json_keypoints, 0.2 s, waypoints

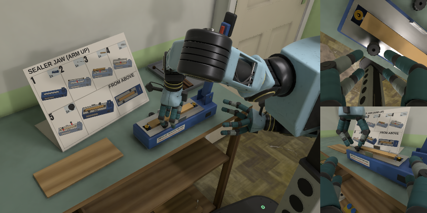R 205 196 93, 56 83 -1, 83 -56 1, 112, tips 19 -66 131, 19 66 131, -19 66 131, -19 -66 131. L 251 393 104, 0 1 -100, 74 -67 -1, 32, tips 18 24 131, 19 -24 131, -19 -24 131, -19 24 131. Base. Camera -430 750 757, 71 -33 -62, -39 -92 4
{"right": {"points": [138.2, 96.0, 94.4, 150.4, 232.4, 92.2, 259.8, 159.0, 93.1], "thumb": [18.6, -65.9, 131.1], "index": [18.6, 65.7, 131.2], "middle": [-18.6, 65.7, 131.2], "ring": [-18.6, -65.8, 131.2]}, "left": {"points": [251.5, 391.9, 224.1, 270.4, 375.0, 103.9, 231.7, 410.1, 104.2], "thumb": [18.4, 24.1, 131.1], "index": [18.6, -24.3, 130.7], "middle": [-18.6, -24.1, 130.8], "ring": [-18.6, 24.2, 131.0]}, "base": [0.0, 0.0, 0.000]}

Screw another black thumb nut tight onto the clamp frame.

{"right": {"points": [138.5, 96.1, 94.3, 150.6, 232.4, 92.1, 260.0, 159.1, 93.0], "thumb": [18.6, -65.8, 131.2], "ring": [-18.6, -65.7, 131.2]}, "left": {"points": [256.9, 390.2, 226.5, 277.6, 375.6, 106.4, 234.9, 405.7, 106.7], "thumb": [18.4, 24.7, 131.1], "index": [18.6, -23.9, 130.6], "middle": [-18.6, -24.2, 130.8], "ring": [-18.6, 24.3, 130.9]}, "base": [-0.1, 0.0, 0.000]}
